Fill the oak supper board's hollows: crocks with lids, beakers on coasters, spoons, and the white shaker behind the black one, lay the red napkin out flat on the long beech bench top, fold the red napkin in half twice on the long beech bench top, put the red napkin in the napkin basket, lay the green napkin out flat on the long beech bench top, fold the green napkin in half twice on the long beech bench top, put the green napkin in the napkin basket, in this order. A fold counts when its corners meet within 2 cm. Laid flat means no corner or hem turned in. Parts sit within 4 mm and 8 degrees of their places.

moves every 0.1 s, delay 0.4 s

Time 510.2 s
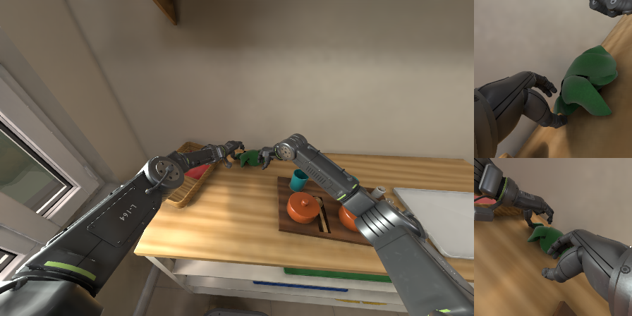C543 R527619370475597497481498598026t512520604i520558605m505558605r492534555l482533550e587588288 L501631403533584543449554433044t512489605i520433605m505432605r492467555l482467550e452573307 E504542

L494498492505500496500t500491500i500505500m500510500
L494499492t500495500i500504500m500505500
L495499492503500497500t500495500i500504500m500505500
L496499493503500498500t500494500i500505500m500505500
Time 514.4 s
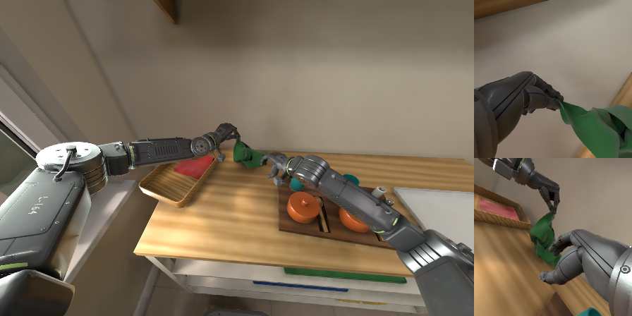C543 R529607350475592530467462586042t512512604i520566605m505567606r492534555l482533550e606592271 L498591387546566560460575448000t513463605i524457606m505460605r492464547l482465542e415556301 E504542

R498495476512492502500m500501500 L488456476504500496500
R498496476512492503500 L488458475505500496500
R498497476512492503500t500499500i500501500m500501500 L487460474505500496500
R498498476512492503500 L487461471505501496500
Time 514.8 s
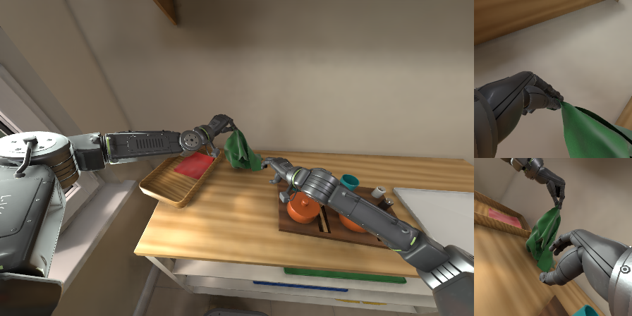C543 R528605343470586540461450578045t512510604i520568605m505568605r492534555l482533550e611593264 L495577379548561562463579451000t513463605i524457606m505460605r492464547l482465542e408548297 E504542

R497498475512492503500t500498500i500502500m500502500 L486461469505501496500
R497498474512492504500 L485462466505501496500
R497498472511492505500t500498500i500502500m500502500 L485463465505500496500
R496499472510492506500 L486465466504500496500
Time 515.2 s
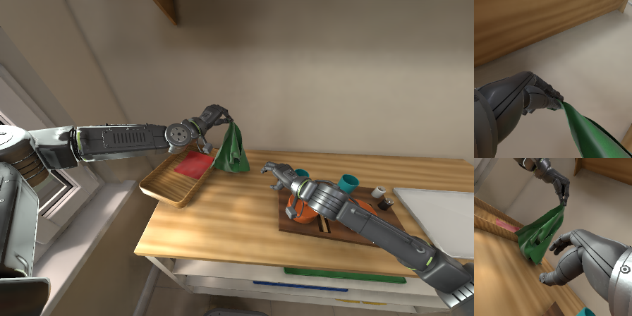C543 R528604336464580549457440567047t512510604i520569605m505569605r492534555l482533550e615594256 L491565372551556565466583455000t513463605i524457606m505460605r492464547l482465542e401542291 E504542

R496499474509493506500m500501500 L487468468504500497500
R496500479507494506500 L489473474503500497500
R497500484505496504500 L492479480503500498500
R498501490503497503500 L495487488
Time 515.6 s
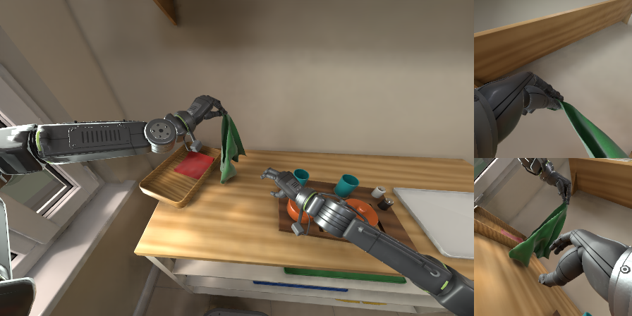C543 R527603328456571554455430555051t512508604i520571605m505571605r492534555l482533550e617596247 L487553361553551568469586460000t513463605i524457606m505460605r492464547l482465542e394538283 E504542

R499500494
hold
hold
L500499498
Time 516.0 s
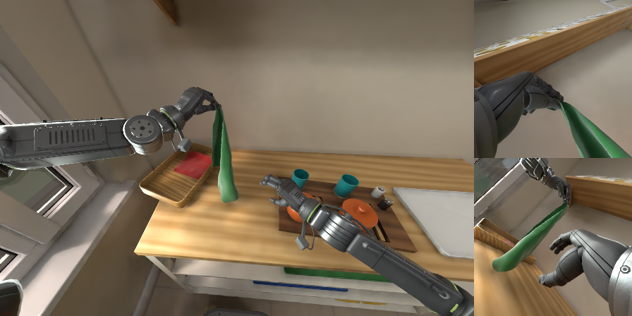C543 R526603323449565556456424548052t512507604i520571605m505572605r492534555l482533550e617598241 L484546355554547570471588462000t513463605i524457606m505460605r492464547l482465542e390537277 E504542

hold
hold
hold
hold
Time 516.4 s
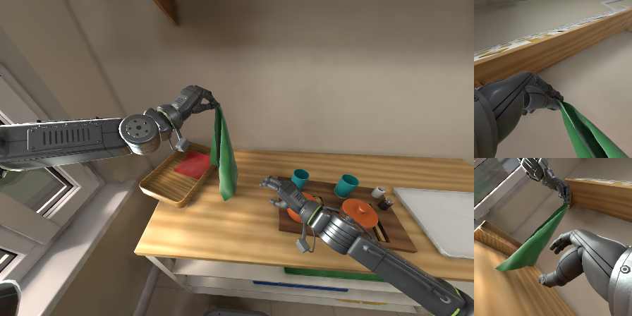C543 R526603322448565556456424548052t512507604i520571605m505572605r492534555l482533550e617598241 L484546354554547570471588463000t513463605i524457606m505460605r492464547l482465542e389537277 E504542

hold
hold
hold
hold
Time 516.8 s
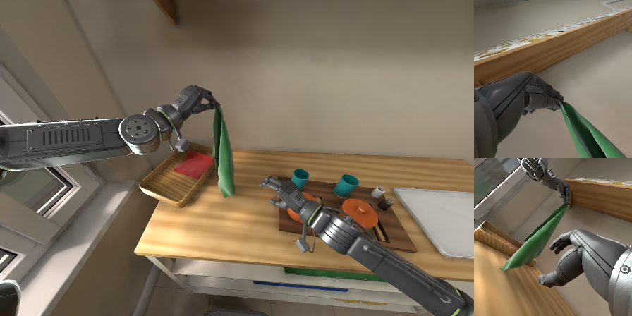C543 R526603322448565556456424548052t512507604i520571605m505572605r492534555l482533550e617598241 L484546354554547570471588463000t513463605i524457606m505460605r492464547l482465542e389537277 E504542

hold
hold
hold
hold
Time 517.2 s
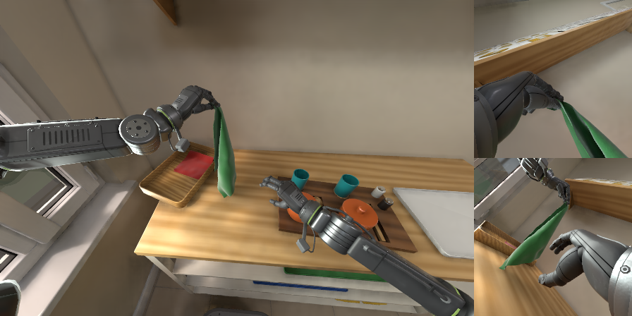C543 R526603322448565556456424548052t512507604i520571605m505572605r492534555l482533550e617598241 L484546354554547570471588463000t513463605i524457606m505460605r492464547l482465542e389537277 E504542

hold
hold
hold
hold
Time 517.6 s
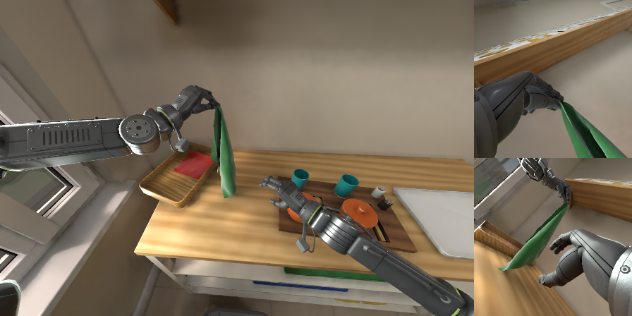C543 R526603322448565556456424548052t512507604i520571605m505572605r492534555l482533550e617598241 L484546354554547570471588463000t513463605i524457606m505460605r492464547l482465542e389537277 E504542

hold
hold
hold
hold
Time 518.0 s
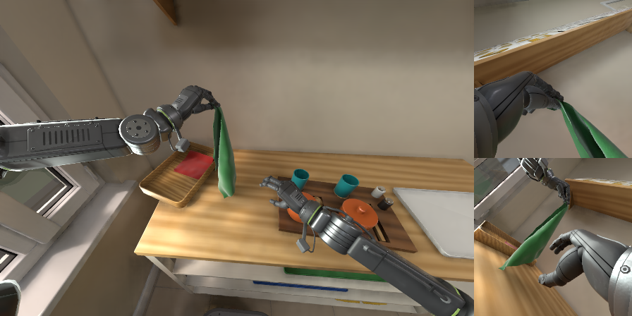C543 R526603322448565556456424548052t512507604i520571605m505572605r492534555l482533550e617598241 L484546354554547570471588463000t513463605i524457606m505460605r492464547l482465542e389537277 E504542

hold
hold
hold
hold
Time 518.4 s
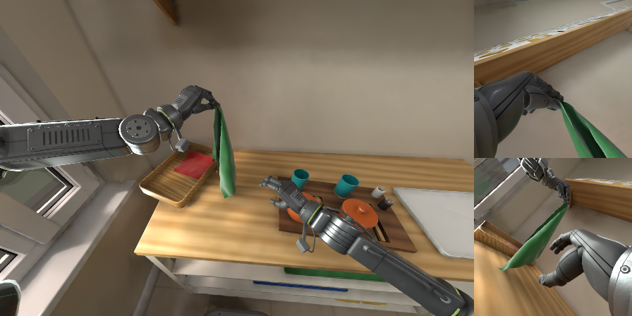C543 R526603322448565556456424548052t512507604i520571605m505572605r492534555l482533550e617598241 L484546354554547570471588463000t513463605i524457606m505460605r492464547l482465542e389537277 E504542

hold
hold
hold
hold
